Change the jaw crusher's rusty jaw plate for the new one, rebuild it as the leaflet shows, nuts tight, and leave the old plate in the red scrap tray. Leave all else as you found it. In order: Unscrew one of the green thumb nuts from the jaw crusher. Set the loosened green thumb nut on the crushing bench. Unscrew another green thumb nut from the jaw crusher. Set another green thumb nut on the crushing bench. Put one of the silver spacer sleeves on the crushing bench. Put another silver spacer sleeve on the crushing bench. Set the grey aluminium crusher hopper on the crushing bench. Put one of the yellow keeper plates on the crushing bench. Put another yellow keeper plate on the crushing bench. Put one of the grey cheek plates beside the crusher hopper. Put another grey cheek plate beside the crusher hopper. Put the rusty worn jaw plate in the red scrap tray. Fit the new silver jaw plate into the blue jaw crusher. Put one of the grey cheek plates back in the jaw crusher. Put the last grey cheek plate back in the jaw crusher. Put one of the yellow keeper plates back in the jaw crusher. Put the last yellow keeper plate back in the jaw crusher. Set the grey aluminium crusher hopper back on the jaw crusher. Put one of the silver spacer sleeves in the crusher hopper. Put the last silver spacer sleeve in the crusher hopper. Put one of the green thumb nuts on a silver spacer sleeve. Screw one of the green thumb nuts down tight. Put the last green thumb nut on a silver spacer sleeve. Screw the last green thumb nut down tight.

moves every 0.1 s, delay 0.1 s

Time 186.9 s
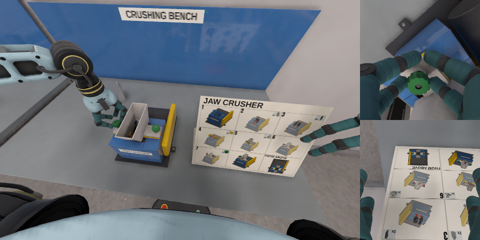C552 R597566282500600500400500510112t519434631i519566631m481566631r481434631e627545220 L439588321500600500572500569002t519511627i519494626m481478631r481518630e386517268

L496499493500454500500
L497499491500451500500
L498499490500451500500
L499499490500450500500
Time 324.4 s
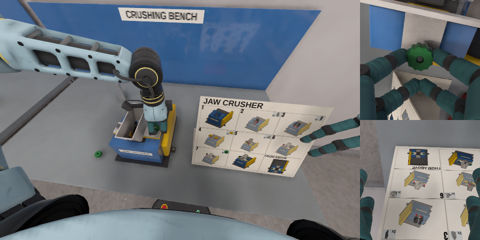C552 R597566282500600500400500510112t519434631i519566631m481566631r481434631e627545220 L483588313500600500482500598023t519520630i519481631m481495626r481505626e411513293

L498498506501461500500i500532484m500514492r500487492e503493497
L498499504500475500500
Lt499480492i500530485m500512493r500488493
Lt499481493i500530486m500511494r500489494
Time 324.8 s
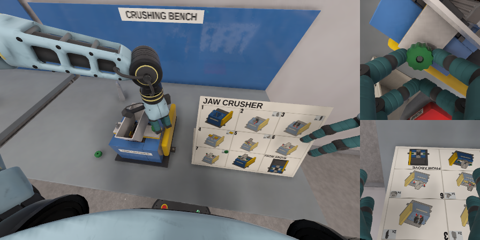C552 R597566282500600500400500510112t519434631i519566631m481566631r481434631e627545220 L482588315500600500450500586023t519519630i519480631m481495626r481505626e412511293

L500499500t500482493i500529486
Lr500490495
L500499500501503500500t500486495i500522491m500508496r500492496
L501499498501515500500t500495499i500508498m500503499r500497499
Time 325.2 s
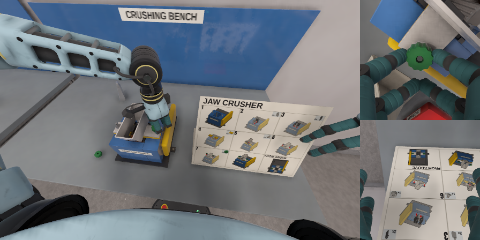C552 R597566282500600500400500510112t519434631i519566631m481566631r481434631e627545220 L482588315500600500449500586023t519519630i519480631m481494626r481506626e412511293

L502499495501530500500t499501500i500499500m500499500r500501500
L502499493500541500500t499503500i500497500m500497500r500503500e498508504
L501500492500545500500t500505500i500495500m500495500r500505500
L499500491500546500500t500509501i500492500m500485503r500515503
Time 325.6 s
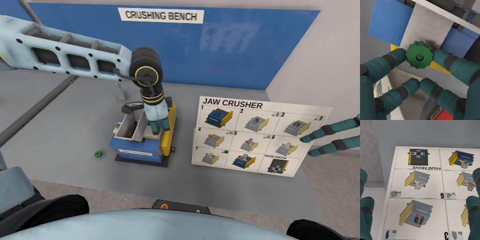C552 R597566282500600500400500510112t519434631i519566631m481566631r481434631e626545220 L483588313500600501486499599029t518522630i519477631m481491626r481509626e411513293

L498499491500547500500t500505501i500494500m500484504r500516504e494510503
L497499491500547500500i500497500m500485504r500515504
L496499492500547500500
L495499492500547500500m500495501r500506501e492510501
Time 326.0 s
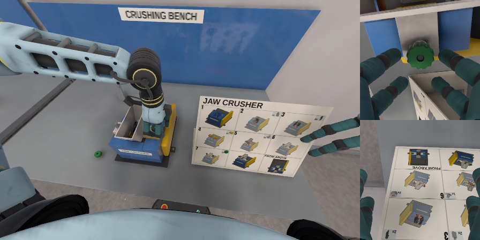C552 R597566282500600500400500510112t519434631i519566631m481566631r481434631e626545220 L482587310500600501540499592040t518528631i519472631m481475631r481525631e409516294

L494499493500544500500m500497501
L495500495500531500500t500501500m500498500
L497500497500517500500
hold
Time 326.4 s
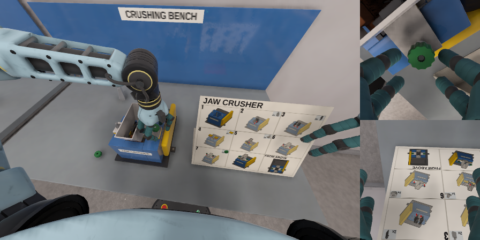C552 R597566282500600500400500510112t519434631i519566631m481566631r481434631e626545220 L481587309501600500572499569040t518528631i519472631m481473631r481528631e407518294

hold
hold
hold
Lt500489500i500506500m500510500r500490500
hold
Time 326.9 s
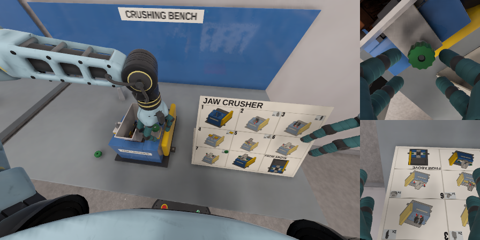C552 R597566282500600500400500510112t519434631i519566631m481566631r481434631e626545220 L481587309500600500573500568038t518526631i519473631m481474631r481526631e407518294

Lt500494500m500505500r500495500
Lt500500499i500506500m500504500r500496500
Lt500498499i500503500m500500501r500500501
Lt500491497i500509497m500509497r500491497
Lt500482494i500520491m500521491r500479491
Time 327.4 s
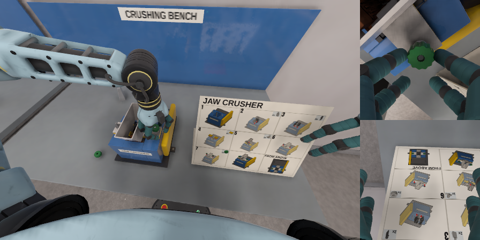C552 R597566282500600500400500510112t519434631i519566631m481566631r481434631e626545220 L481587309500600500573500568027t518522631i519479631m481481631r481519631e407518294

Lt500476490i500529485m500529485r500471485
L499499500500492500500t500476490i500530485m500524487r500476487
L501499502500477500500m500517491r500483491
L502500504500464500500t500478491i500528487m500514492r500486492e505495501
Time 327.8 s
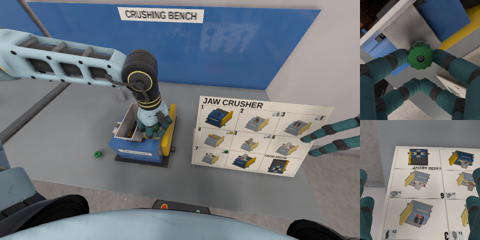C552 R597566281500600500400500510112t519434631i519566631m481566631r481434631e626545220 L481587309500600500570500571022t518519631i519481630m481495626r481505626e407517294

L502500505500456500500t501481492i500524489m500511494r500489494
L502500506501454500500t501483494i500521491m500509496r500491496
L501500506501453500500t501485495i500519493m500506497r500494497e506492499
L500500506500453500500t500486496i500518494m500505498r500495498
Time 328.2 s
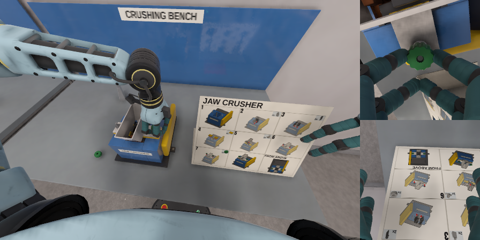C552 R597566282500600500400500510112t519434631i519566631m481566631r481434631e626545220 L482588311500600500529500596023t518519631i519481630m481494626r481506626e410515294

L499499507500453500500t500487496i500517494m500504498r500496498
L498499506500453500500i500516494m500503498r500497498e504492497
L497499506501453500500t500489496i500514495m500502499r500498499
L497499504501461500500t500491497i500512496m500500501r500500501
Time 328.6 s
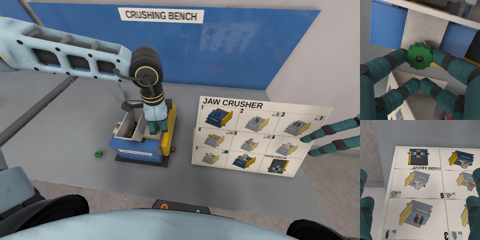C552 R597566282500600500400500510112t519434631i519566631m481566631r481434631e626545220 L482588313500600500475500597023t518519631i519480631m481494627r481506627e411512293

L498500502500475500500r500501500
Li500512496
L499500499t500494499i500507498m500496501r500504501
Li500508498m500497501
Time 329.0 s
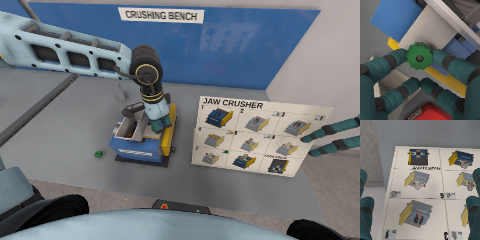C552 R597566281500600500400500510112t519434631i519566631m481566631r481434631e626545220 L482588314499600500449500586024t518519631i519480631m481493628r481508627e412511292

Lt501492498i500510497m500498500r500501501
L499500498501503500500t500494498i500508498m500501500r500499500
L500500497501515500500t500498499i500503499e498505503
L501500495500530499500t500501500i500499500m500499500r500501500
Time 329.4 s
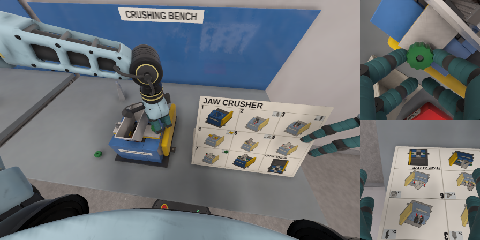C552 R597566282500600500400500510112t519434631i519566631m481566631r481434631e626545220 L482588314499600501450499587024t518520631i519479631m481491628r481510628e412511292

L501500493500540499500t500503500i500497500m500497500r500503500
L500499493500545500500t500505500i500495500m500494500r500506500e496509504
L499499492500546500500t500509500i500490500m500485502r500514502
L499499492500547500500t500507500i500493500m500485502r500514502
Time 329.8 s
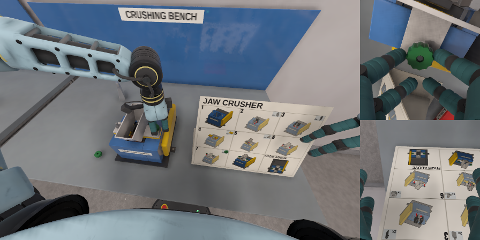C552 R597566282500600500400500510112t519434631i519566631m481566631r481434631e626545220 L483588312500600501493499600033t518524631i519476631m481487628r481513628e411514294

L498500492500547500500t500503500i500497500m500488502r500512502e494510503
L497500492500547500500i500501500m500493501
L496501493500547500500t500499500m500496501r500504501
L495501493500544500500e493510502
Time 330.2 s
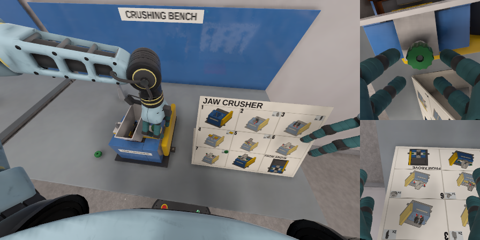C552 R597566282500600500400500510112t519434631i519566631m481566631r481434631e626545220 L482588310500600500546500589042t518529631i519471631m481474631r481526630e409516294

L496500495500532500500
hold
Lr500501500
hold
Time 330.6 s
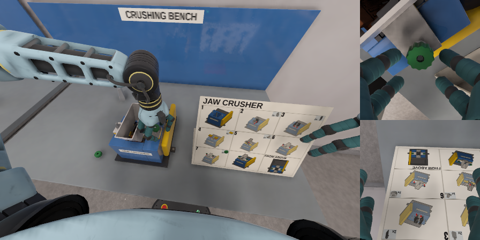C552 R597566282500600500400500510112t519434631i519566631m481566631r481434631e626545220 L481588309500600500573500568041t518529631i519472631m481473631r481527631e407519295

hold
hold
Lt500489500i500510500m500505500r500490500
hold
Lt500494500i500505500m500505500r500495500
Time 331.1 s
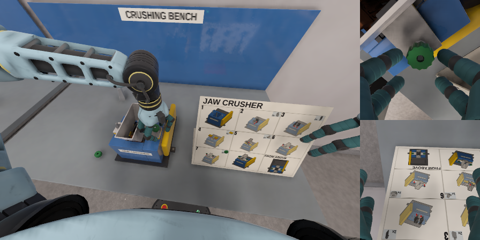C552 R597566282500600500400500510112t519434631i519566631m481566631r481434631e626545220 L481588309500600500573500568027t518521632i519478631m481475631r481522631e407519295

Li500504500m500505500r500496500
L499500499i500500499m500505500
Lt500493498i500508498m500507498r500493498
Lt500482493i500524490m500522491r500478490
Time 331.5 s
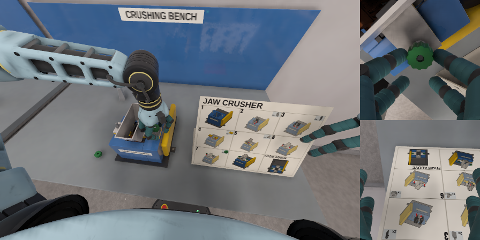C552 R597566282500600500400500510112t519434631i519566631m481566631r481434631e626545220 L481588309500600500573500568026t518521632i519479631m481481631r481518631e407519295

Lt500474487i500536481m500532482r500467481
L500500500500492500500t500476489i500534482m500526486r500474485
L501499502500477500500t500480492i500529486m500512493r500488494
L502499503500464499500t500483493i500526488m500509495r500491496
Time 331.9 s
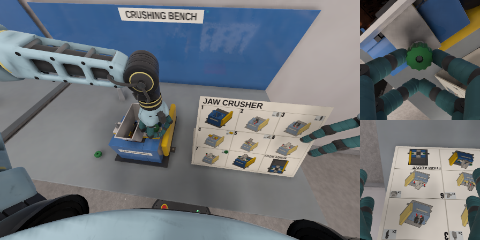C552 R597566282500600500400500510112t519434631i519566631m481566631r481434631e626545220 L482588309500600500567500574022t518518630i519480631m481494626r481504625e408518295

L503499504500457499500t501485494i500523490m500507497r500494497e506493499
L502499505501454500500t501486495i500522491m500505498r500495498
L501499506501453500500t500487495i500520492m500504498r500496498e506493499
L500499507501453500500t500487496i500519493m500503499r500497499
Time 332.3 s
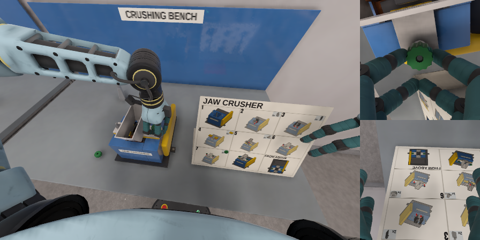C552 R597566281500600500400500510112t519434631i519566631m481566631r481434631e626545220 L483588311500600500522500598023t519519631i519480631m481493626r481505626e410515294

L499498507500453500500t500488496i500518493r500498499
L498498507500453500500m500502499e505492497
L497499506500453500500t500489496i500517493r500499499
L497499505500461500500i500516494m500501499
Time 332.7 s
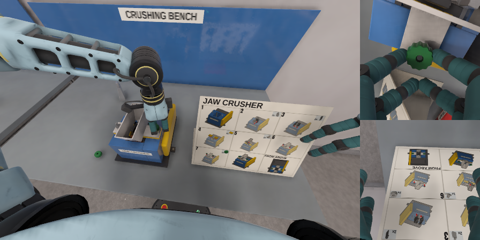C552 R597566282500600500400500510112t519434631i519566631m481566631r481434631e626545220 L483588314500600500468500595023t519519631i519480631m481492627r481506626e411512293

L498499503501476500500t500489497r500499500
Li500518493m500502499
Lt500488496i500519493m500503499r500497499
L499499499500499500500
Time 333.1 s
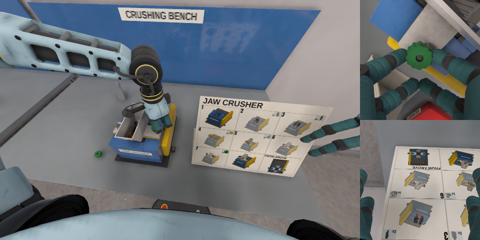C552 R597566282500600500400500510112t519434631i519566631m481566631r481434631e626545220 L482588315500600501449499586023t519519631i519480631m481492627r481506626e412511292

Lt500489496i500516494m500501499r500499499
L500499499500502500500t500492498i500512496m500501500r500499500
L501499497500515500500t500497499i500504499m500501500r500500501e499505503
L501499494500530500500t500501500i500499500m500499500r500501500
L501499493500541500500t500503500i500497500m500497500r500503500
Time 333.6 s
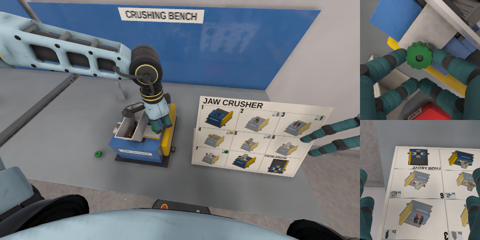C552 R597566282500600500400500510112t519434631i519566631m481566631r481434631e626545220 L482588314500600501456499590024t519520631i519479631m481492627r481506627e412512293

L500499492500545500500t500505500i500495500m500495500r500505500e496510505
L499500492500547500500t500509500i500490500m500486503r500516503
L499500492500547500500t500506500i500494500m500485503r500517503
L498500492500547500500i500497500m500487503r500515503e495510503
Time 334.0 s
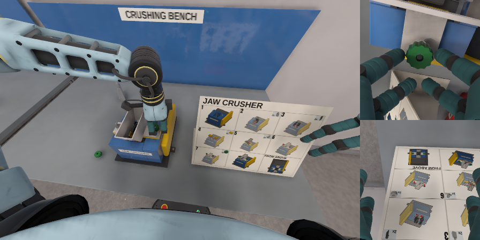C552 R597566282500600500400500510112t519434631i519566631m481566631r481434631e626545220 L483588312500600501507499600038t519527631i519473631m481484628r481515628e410515294

L497500492500546500500m500492502r500509502
L496500492500546500500i500501500m500495501
L495500493500544500500r500503501e492509501
L495499495500532500500
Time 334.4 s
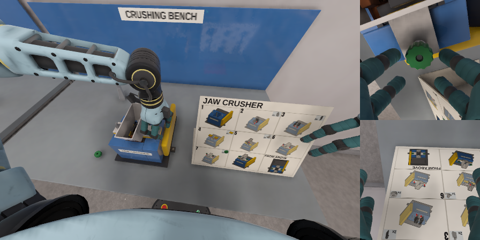C552 R597566282500600500400500510112t519434631i519566631m481566631r481434631e626545220 L482587310500600500557500582041t519528631i519471631m481473631r481526631e408517294

hold
hold
hold
hold
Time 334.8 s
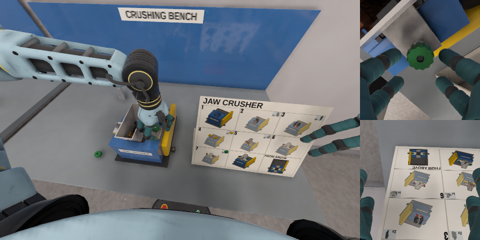C552 R597566282500600500400500510112t519434631i519566631m481566631r481434631e626545220 L481587309500600500573500568040t519528631i519472631m481472631r481528631e407518294

hold
Lt500490500i500511500m500510500r500495500
hold
Lt500495500i500505500m500504500r500495500
Lm500504500r500495500
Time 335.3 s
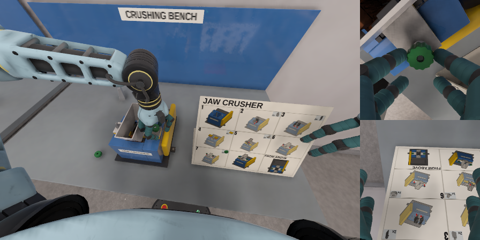C552 R597566282500600500400500510112t519434631i519566631m481566631r481434631e626545220 L481587309500600500573500568027t519521632i519478632m481480631r481523631e407518294

Lr500495500
Lt500498499i500503499m500501500r500499500
Lt500486495i500520493m500516494r500483494
Lt500480492i500529487m500525488r500475488
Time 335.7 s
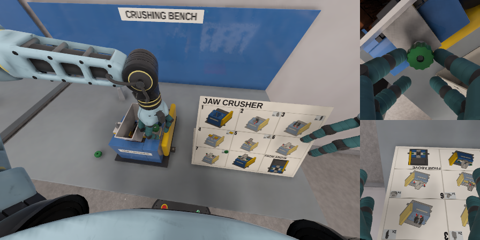C552 R597566282500600500400500510112t519434631i519566631m481566631r481434631e626545220 L481587309500600500573500568026t519521631i519479631m481484630r481518630e407518294

L500500500500492500500t500485494i500522491m500517492r500483492
L502500502500478500500t500486496m500507497r500493497
L503499504500465500500t500487496i500520493m500503499r500497499e506494500
L503499505500457500500
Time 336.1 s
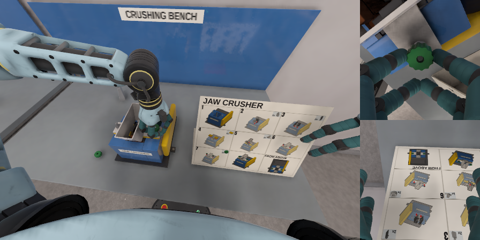C552 R597566282500600500400500510112t519434631i519566631m481566631r481434631e626545220 L482588310500600500558500581024t519520631i519480631m481494626r481507626e408517294

L503500506501454500500t500486495i500521492m500505498r500495498
L502500506501453500500t500486495i500523491m500506497r500494497e506492499
L500500506501453500500i500524490m500507497r500493497
L499500507500453499500t500485495i500525490
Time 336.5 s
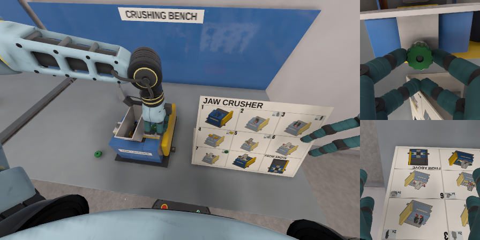C552 R597566282500600500400500510112t519434631i519566631m481566631r481434631e626545220 L483587312500600500508500600024t519519631i519480631m481495626r481507626e410514294

L498499507500453500500m500508496r500492496e503493497
L497499508500453500500t500486495i500523490m500506497r500493497
L497499506501461500500t500487496i500522492m500505498r500495498
L498499504501476500500t500488496i500521492m500503498r500496498
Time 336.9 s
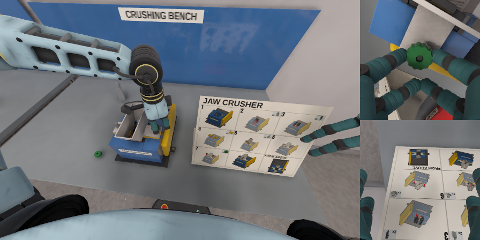C552 R597566282500600500400500510112t519434631i519566631m481566631r481434631e626545220 L482587314500600500457500590023t519519630i519479631m481495626r481507626e412512293

Lt500489497i500520493m500503499r500497499
Lt500490497i500519493m500502499r500498499
Li500518494m500501500r500499500
Lt500491497i500517494m500500501r500501500
